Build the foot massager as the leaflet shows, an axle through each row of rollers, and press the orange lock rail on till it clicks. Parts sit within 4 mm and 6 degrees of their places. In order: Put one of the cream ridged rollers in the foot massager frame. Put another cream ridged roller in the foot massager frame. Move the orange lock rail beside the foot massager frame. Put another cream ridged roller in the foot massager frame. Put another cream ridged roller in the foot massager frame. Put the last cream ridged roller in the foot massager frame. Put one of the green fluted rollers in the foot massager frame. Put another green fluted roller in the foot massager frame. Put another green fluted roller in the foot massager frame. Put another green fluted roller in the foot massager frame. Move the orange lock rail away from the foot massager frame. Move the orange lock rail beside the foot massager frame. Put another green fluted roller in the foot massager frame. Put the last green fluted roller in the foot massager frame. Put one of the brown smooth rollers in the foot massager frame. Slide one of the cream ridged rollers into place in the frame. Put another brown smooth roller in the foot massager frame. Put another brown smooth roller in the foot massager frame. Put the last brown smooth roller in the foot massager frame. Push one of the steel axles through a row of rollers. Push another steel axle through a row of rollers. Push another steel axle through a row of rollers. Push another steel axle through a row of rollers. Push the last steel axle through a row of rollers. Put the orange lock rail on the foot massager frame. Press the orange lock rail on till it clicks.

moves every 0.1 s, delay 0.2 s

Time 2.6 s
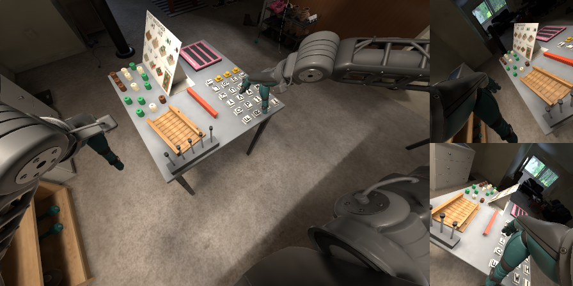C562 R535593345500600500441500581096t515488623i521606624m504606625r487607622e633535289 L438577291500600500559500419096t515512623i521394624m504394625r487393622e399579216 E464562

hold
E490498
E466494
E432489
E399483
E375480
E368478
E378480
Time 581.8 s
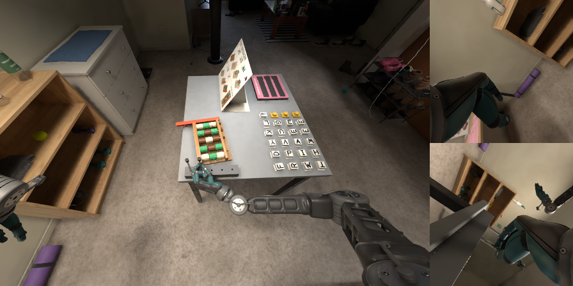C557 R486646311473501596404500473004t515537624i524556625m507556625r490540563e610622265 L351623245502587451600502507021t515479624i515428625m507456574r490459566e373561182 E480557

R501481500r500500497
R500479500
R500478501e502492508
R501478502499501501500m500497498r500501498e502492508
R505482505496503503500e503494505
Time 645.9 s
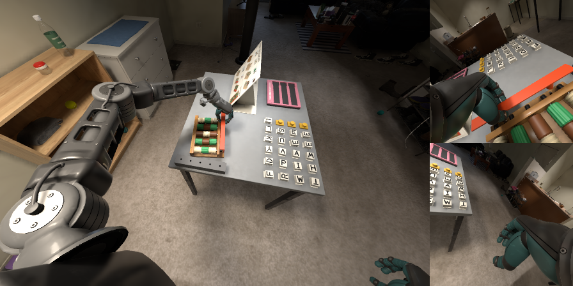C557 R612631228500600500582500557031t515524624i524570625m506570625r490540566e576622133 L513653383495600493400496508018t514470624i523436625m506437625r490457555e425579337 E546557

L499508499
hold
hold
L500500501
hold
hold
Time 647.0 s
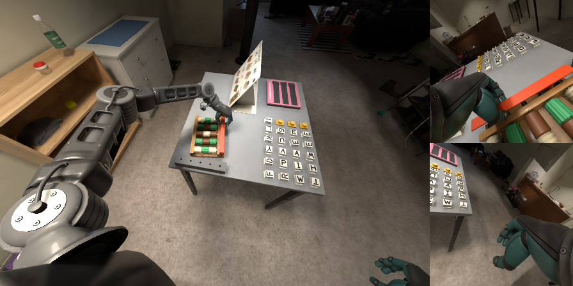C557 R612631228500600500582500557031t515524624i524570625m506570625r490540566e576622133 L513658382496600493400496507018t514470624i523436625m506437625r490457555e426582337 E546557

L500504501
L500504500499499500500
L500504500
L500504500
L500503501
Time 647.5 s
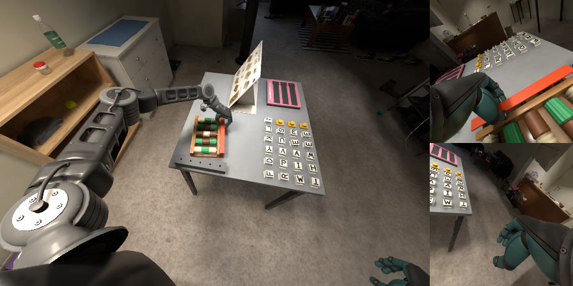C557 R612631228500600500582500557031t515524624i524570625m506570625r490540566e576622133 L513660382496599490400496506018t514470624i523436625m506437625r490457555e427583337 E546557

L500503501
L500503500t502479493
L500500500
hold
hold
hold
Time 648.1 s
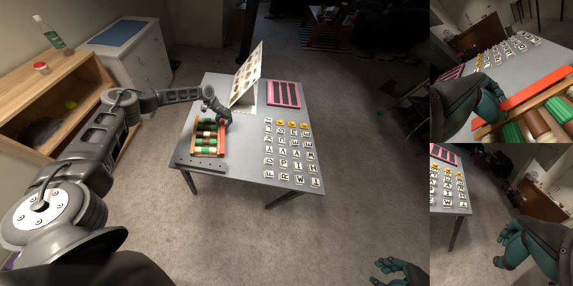C557 R612631228500600500582500557031t515524624i524570625m506570625r490540566e576622133 L513661382496599490400496506018t515470624i523436625m506437625r490457555e427584337 E546557

hold
hold
hold
L500502500
L500503500
L500504500
L500505500
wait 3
L499505499500500500500
hold
L499504499
hold
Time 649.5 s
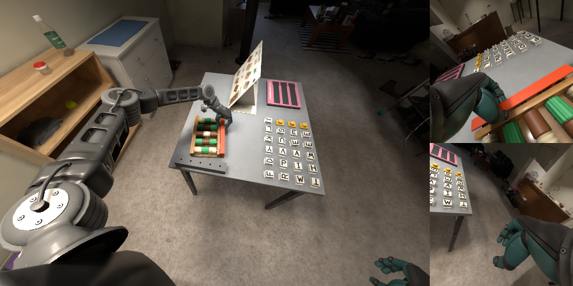C557 R612631228500600500582500557031t515524624i524570625m506570625r490540566e576622133 L513661383495599491400496506018t515470624i523436625m506437625r490457555e427584337 E546557

hold
hold
L500503499
L500502499t500484495i499508497m500509496
Lt500495499i500503499m500503499
L499502500t500501500i500499500m500499500
Lt500503500i500497500m500497500
Lt500503500i500497500m500497500
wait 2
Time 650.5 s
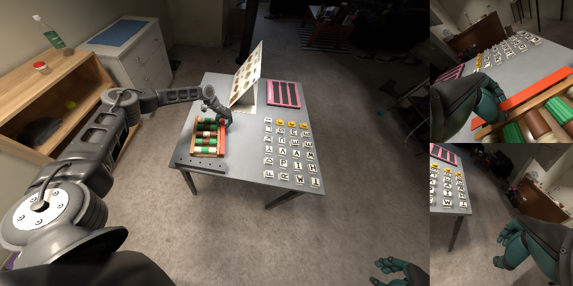C557 R612631228500600500582500557031t515524624i524570625m506570625r490540566e576622133 L513661383495599491400496506022t515471624i523434625m506434625r490457555e427584337 E546557

Lt500504501
L498501499i500501500
Lt500505501
hold
hold
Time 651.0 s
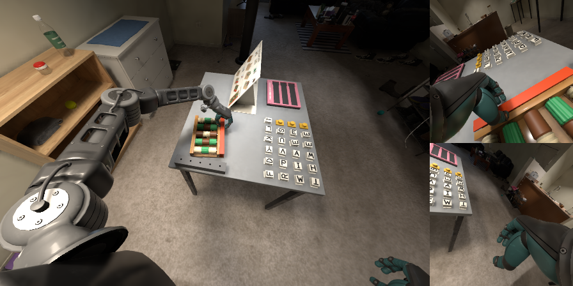C557 R612631228500600500582500557031t515524624i524570625m506570625r490540566e576622133 L513661383496599490400496506024t515472624i523433625m506433625r490457555e427584337 E546557

L500496500501500502500
L499491501502500505500t500499500i500503500m500504500r500503511
L500490505503500507500t500494499i500502500m500503499r500503510
L500494509504500508500t501486497i500505499m500505498r500502505
L501497511504500509500t500496500i500504500m500505500r500500503
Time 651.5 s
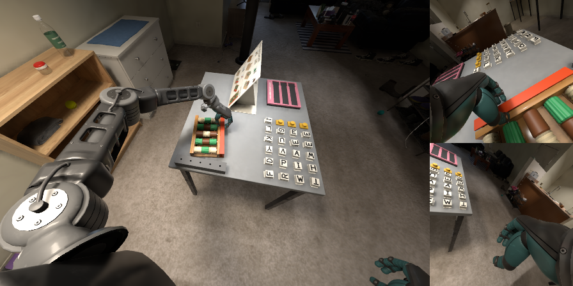C557 R612631227500600500582500557031t515524624i524570625m506570625r490540566e576622133 L512660383492599492400493505026t515475625i523434625m506434625r490458557e427582337 E546557

L500499512504500509500t500499501m500503501
L500499512504500509500t499501502i500503501m500502502
L499500511504501508500t500498500i500504500m500504500
L499504507503501505500t500495500i500505500m500505500
L499508503501500503500t500495500i500505500m500506500
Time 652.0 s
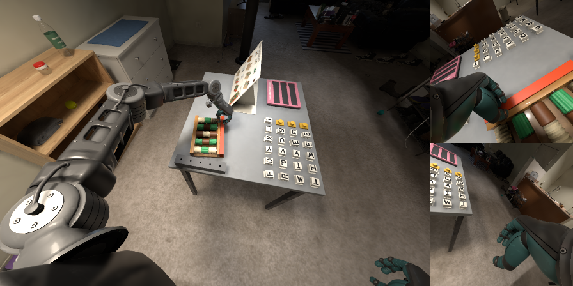C557 R612631228500600500582500557031t515524624i524570625m506570625r490540566e576622133 L512658388477597498403478504013t515467624i523439625m506439625r490460566e434580338 E546557

L499507500i500505500m500505500
Lt500496500i500505500m500505500
Lt500495500i500504500
Lt500498499i500501499m500501499
Lt500492497i499504498m500504498r500500498
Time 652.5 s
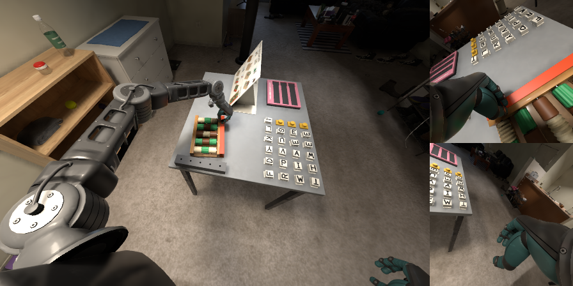C557 R612631228500600500582500557031t515524624i524570625m506570625r490540566e576622133 L511660390472596501404472504000t515462625i523447625m506447626r490460566e438580338 E546557

Lt501484494i498508497m500508496r500500497
Lt502477491i497512496m499511495r500500497
L500503500m499510495r500500497
L500505500r500500497
L500508500t503482492i498509496r500500497
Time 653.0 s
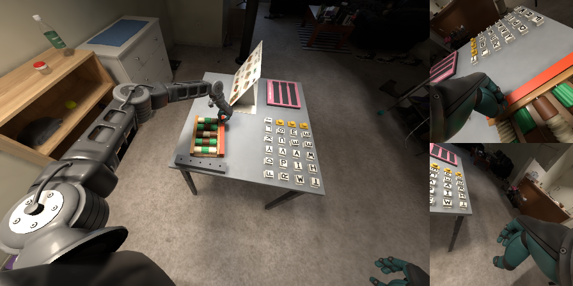C557 R612631228500600500582500557031t515524624i524570625m506570625r490540566e576622133 L511660390472596501404472504000t515456624i523450625m506451625r490460564e437580338 E546557

L500509500t502484493i498507497m499507496r500500497
L499511500t502484494i498505498m498506497r500499497
L498511499t502483493m498506497
L497511500t503481492i498504498m499507496
L496512500t504480492i499504498r500499499
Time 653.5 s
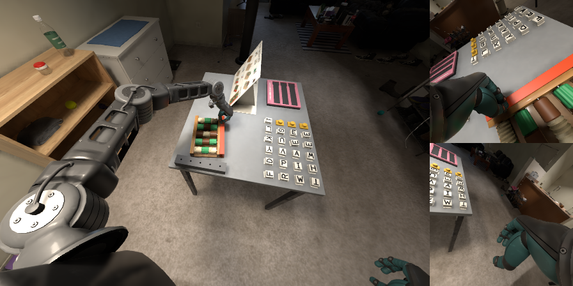C557 R612631228500600500582500557031t515524624i524570625m506570625r490540566e576622133 L512661390473596500404473504000t514458624i523454624m506452624r490459559e438581337 E546557

Lt504479491
Li499504498
L495513499t503480492r500499499
hold
Lt503479491
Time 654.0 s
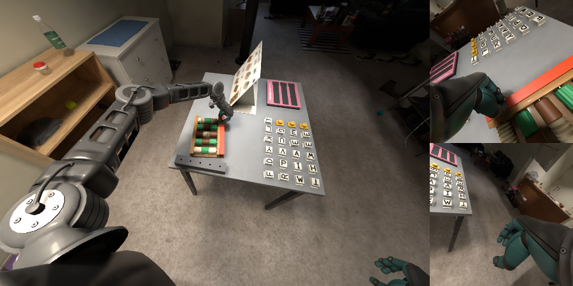C557 R612631228500600500582500557031t515524624i524570625m506570625r490540566e576622133 L512661390473596500404473504000t514459624i523455623m506453623r490457557e439582337 E546557

hold
hold
Lt504478491
Lm499507496
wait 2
L495506499t503479491
L495499498
L495495491m499507496
L497492482
L499492470t503479490i497509496m498508495
L500495461t502480491i497509496
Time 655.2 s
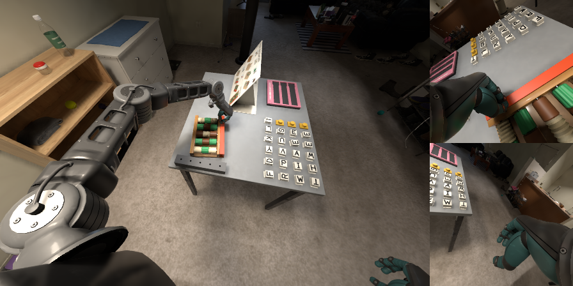C557 R612631228500600500582500557031t515524624i524570625m506570625r490540566e576622133 L511660389472596500404472504000t515457624i524451625m507452624r490457556e437581338 E546557

L499500454t502479491
L499501453e478491498
L499500453r500500499
L499498455
L498499461
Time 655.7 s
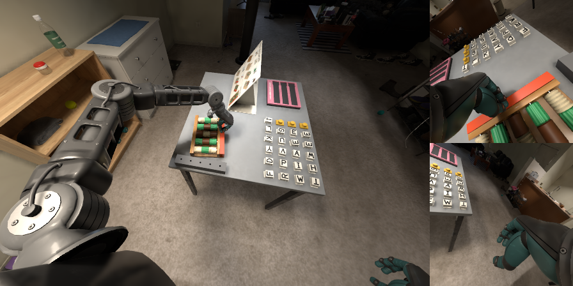C557 R612631227500600500582500557031t515524624i524570625m506570625r490540566e576622133 L511658370472596501404472504000t514455623i523451625m505452624r490457556e424576337 E546557

L499503469
L500507480
L500510490
L500508497
hold
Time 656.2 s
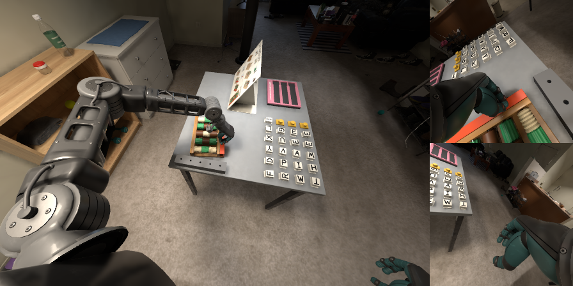C558 R612629226500600500582500558031t515524624i524570625m506570625r490540566e578621131 L509658350472596501404472503000t514455623i523451625m505452624r490457556e418574333 E546557

hold
hold
L499504500
L499507500
L499509500
L498510501
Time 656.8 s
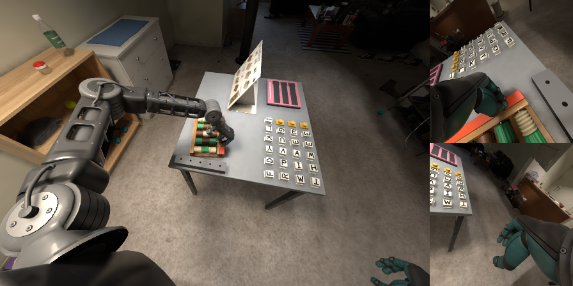C558 R612629226500600500582500558031t515524624i524570625m506570625r490540566e578621131 L510659349473596500404473503000t514455623i523453624m504452624r490457556e418574333 E546557

L497511501t504480491
L497511501
L496511501
L496512501
hold
hold
L496511501
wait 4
L496504500
L497496500
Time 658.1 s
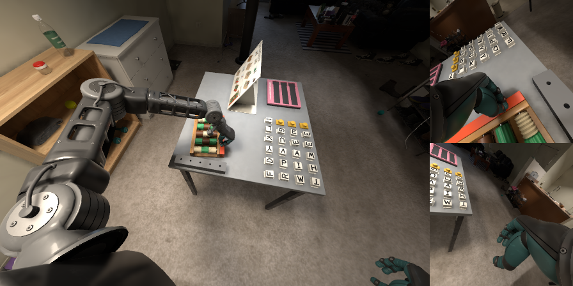C558 R612629226500600500582500558031t515524624i524570625m506570625r490540566e578621131 L510660348473596500404473503000t513456624i522455623m504452623r490457556e418575333 E546557

L498489499501499499500
L500483498502498498500
L500486498503494495500t503487494i498505497m501505497r500501502
L500493497504490493500t502500499i500497500m501497500r500501505
L498499495505487491500t501510501i502489501m501491501r500502509e481497494
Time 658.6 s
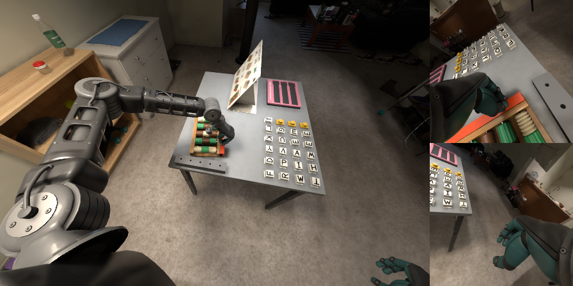C558 R612629226500600500582500558031t515524624i524570625m506570625r490540566e578621131 L510655348474597501403474501000t514454623i523451625m504452624r490457556e416574333 E546557

L499499493506487490500i501493500m501492501r500502508
L500499493506487489500t500511501i501493500m501491501r500501505
L500500494505487489500t500507501i499495500m501494501r500500502
L499499494505487490500t500505500i499495500m500495500r500500501
L499499494506487490500t500505500i499495500m500495500
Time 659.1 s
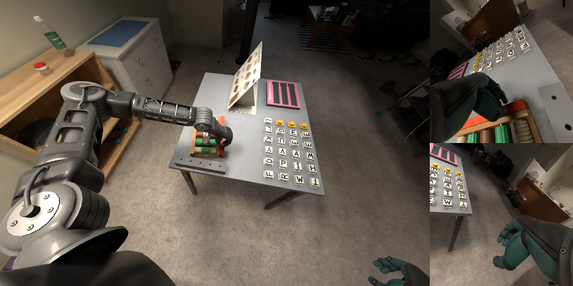C557 R612632228500600500582500557031t515524624i524570625m506570625r490540566e576622132 L511656348490599507403492478009t515465624i525441625m506441625r490460565e408575333 E546557

L499500494506487490500
L499500493506487490500t500505500i500496500m500496500
L500499494506487490500
L501499494506486489500t500504500i500496500m500496500
L500500494505486489500
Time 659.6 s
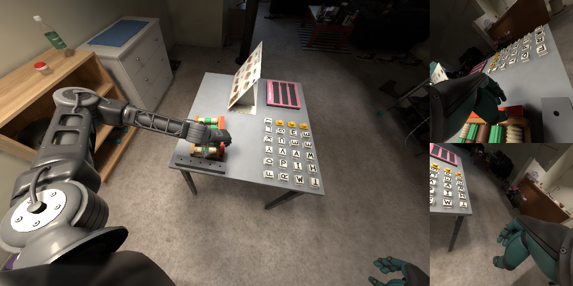C557 R612631228500600500582500557031t515524624i524570625m506570625r490540566e576622132 L511656345506598517412514455023t515472624i524434625m506434625r490460566e401579330 E546557

L500500493505487489500t500504500i500496500m500496500
L500500494506487490500
L501499494506487490500t500504500i500496500m500496500
L501499494506487490500
L501500493506487490500t500504500i500496500m500496500e513511505
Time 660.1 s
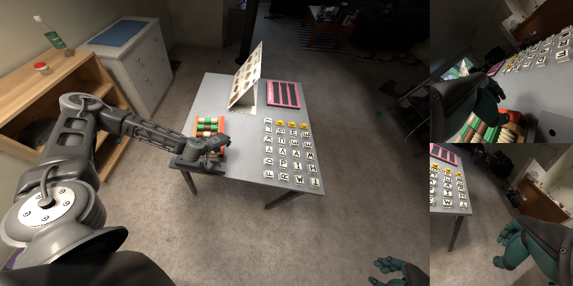C557 R612631228500600500582500557031t515524624i524570625m506570625r490540566e576622132 L511655342518594528427532440032t515477624i524430625m506429625r490460566e401582329 E546557

L500501493506487490500e516512505
L501500494506487490500t500504500i500497500m500497500
L501501495505488491500
L501504496504491493500
L500508497502494496500
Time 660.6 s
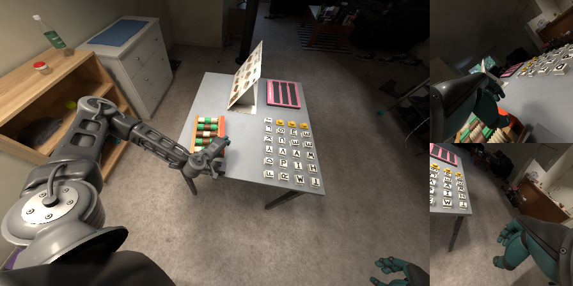C557 R612630228500600500582500557031t515524624i524570625m506570625r490540566e576622133 L512654340526587542450550429042t515481624i524425625m506424625r490460566e407587331 E546557

L500511499
L500508500
L500504500
hold
hold
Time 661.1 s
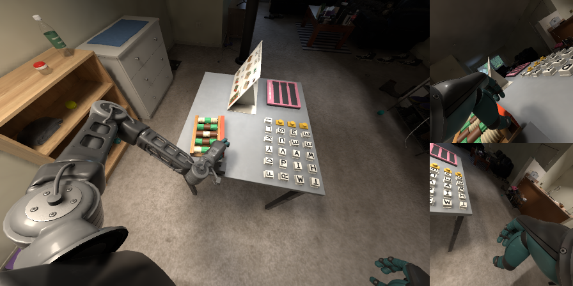C557 R612631228500600500582500557031t515524624i524570625m506570625r490540566e576622133 L512657339528584547458554427044t515482624i524424625m506424625r490460566e412592332 E546557

L500505501
L501510502
L501513503
L501511504
L500509505
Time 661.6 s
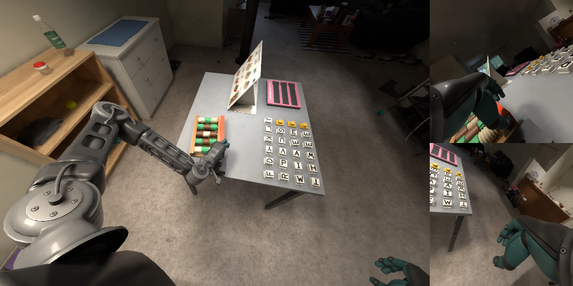C557 R612631228500600500582500557031t515524624i524570625m506570625r490540566e576622133 L512660339527584546457554427044t515482624i524424625m506424625r490460566e413593331 E546557

L500507506
L500504504
hold
hold
hold
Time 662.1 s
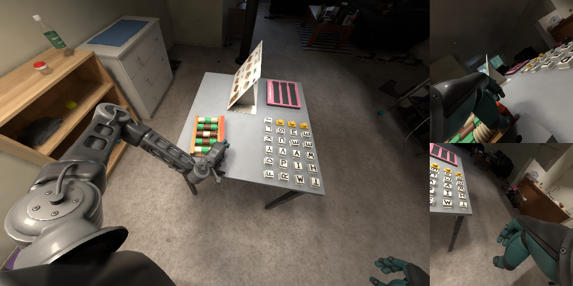C557 R612631228500600500582500557031t515524624i524570625m506570625r490540566e576622133 L513664341527584546457554427044t515482624i524424625m506424625r490460566e413595331 E546557

L500499500
L500498501
L500497501
L499496500
L499496500
L500497500
L500497500
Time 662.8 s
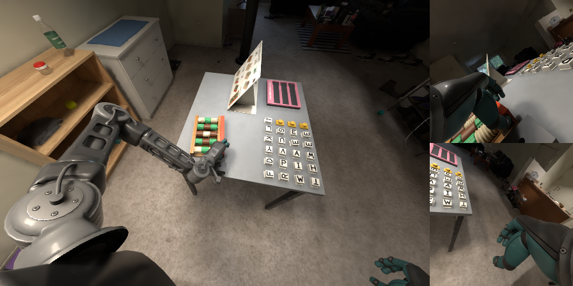C557 R612631228500600500582500557031t515524624i524570625m506570625r490540566e576622133 L512662342527584547457554427044t515482624i524424625m506424625r490460566e413594331 E546557

L500496500
L500496500
L501497500t500498500
L501497500
L501497500t500496500
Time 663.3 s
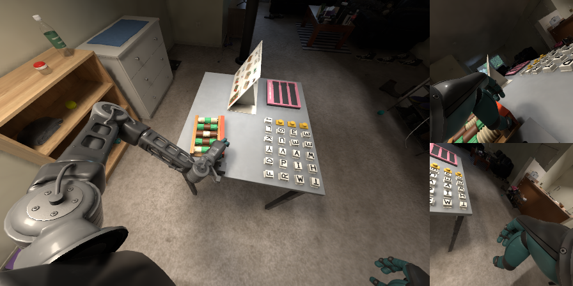C557 R612631228500600500582500557031t515524624i524570625m506570625r490540566e576622133 L512661342527584546457554427046t515485624i524424625m506424625r490460566e412593331 E546557

L500497501t500495500
hold
L500500501t500494500
hold
Lt499493500
hold
Lt499493499
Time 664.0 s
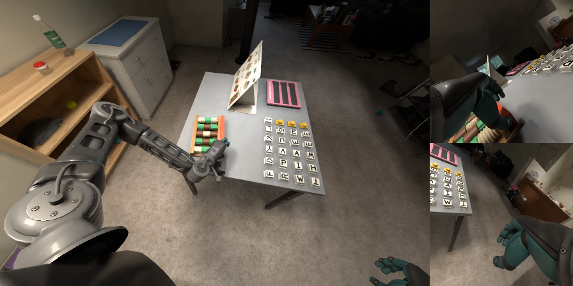C557 R612631227500600500582500557031t515524624i524570625m506570625r490540566e576622133 L513660341527584546457554427045t516484625i524424625m506424625r490460566e412593331 E546557

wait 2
L500497500
L500493496t499495499i500499500m500499500
L501486496497500502500t498499499i500495500m500495500
L501478498493500504500t499498499i500499500m500499500
L498470505490499506500t500512500i500491500m500491500
L492467511488499507500t501507500i500497500m500497500
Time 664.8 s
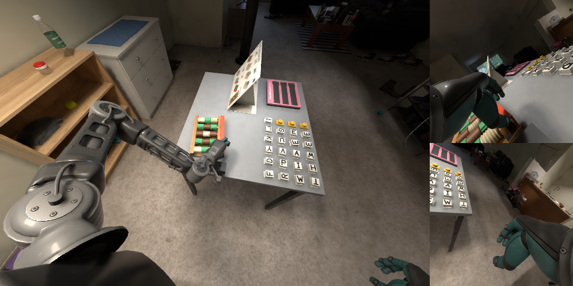C557 R612631228500600500582500557031t515524624i524570625m506570625r490540566e576622133 L513656340526586544457551426044t514480624i524422625m507421625r490460566e411592331 E546557

L483471520488500507500t501513501i500491500m500491500
L474480529489500505500t500504500i500499500m500498500
L468487535491499504500t500509500i500492500m500493500
L467490537492499504500t500502500i500499500m500499500
L468490537493500504500t500508500i500493500m500493500
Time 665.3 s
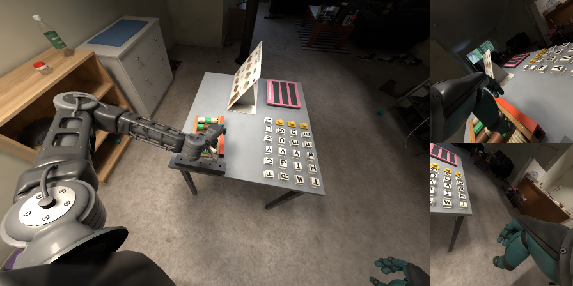C557 R612631228500600500582500557031t515524624i524570625m506570625r490540566e576622133 L503643350515595526453530417064t515493624i524414625m507413625r490460566e396579327 E546557

L468489536492500504500t500502500i500499500m499500500
L468488535492500505500t500507500i500493500m500493500
L468488536493499505500t500502500i500498500m500499500
L467490536493499504500t500506500i500493500m500493500
L466490536492499504500t500502500i500498500m500498500
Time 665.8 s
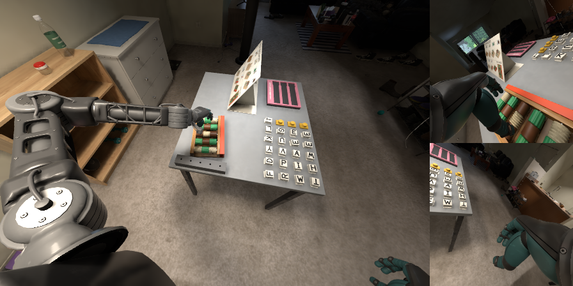C557 R612631228500600500582500557031t515524624i524570625m506570625r490540566e576622133 L486638369507599513452515414080t515501624i524406625m506406625r490460566e384573319 E546557

L467490535492500504500t500506500i500494500m500493500
L468490535492500504500t500503500i500497500m500498500
L468490536493500504500t500506499i500496500m500493500
L468489536493499505500t500502500i500498500m500498500
L470490534493499505500t500504499i500496499m500494500
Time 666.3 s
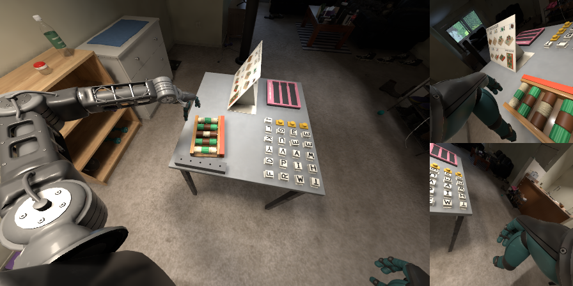C557 R612631228500600500582500557031t515524624i524570625m506570625r490540566e576622133 L471633384501600500452501412091t515507624i524400625m506401625r490460566e381571316 E546557

L474490531493500504500t501500500i500499500m500499500
L479492526495500503500t500503499i500497499m500496500
L484494519497500502500
L490497511498500502500
L495499505t500501500
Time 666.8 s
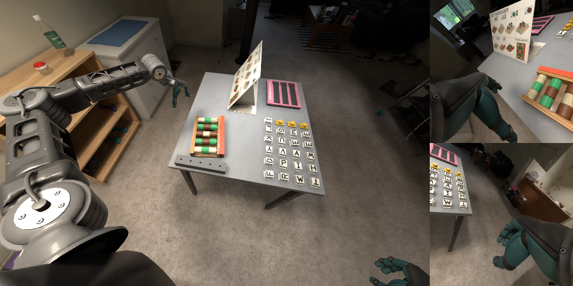C557 R612631228500600500582500557031t515524624i524570625m506570625r490540566e576622133 L457628400495599489453488413096t515510623i524396625m506395626r490460566e384571319 E546557

hold
hold
hold
hold
hold
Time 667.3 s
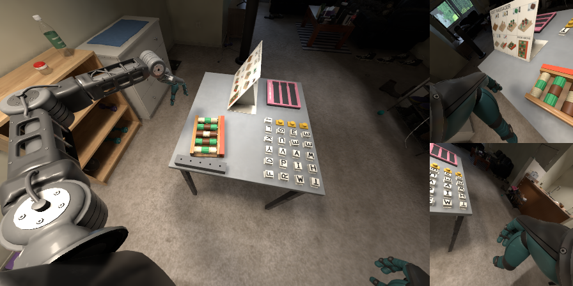C557 R612631228500600500582500557031t515524624i524570625m506570625r490540566e576622133 L455628402493599487453486413096t515512623i524398625m506394626r490460566e385571320 E546557

hold
hold
hold
hold
hold
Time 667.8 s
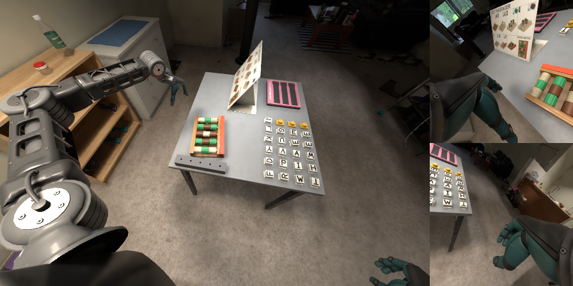C557 R612631228500600500582500557031t515524624i524570625m506570625r490540566e576622133 L455628402493599487453486413096t515512623i524398625m506394626r490460566e385571320 E546557

done
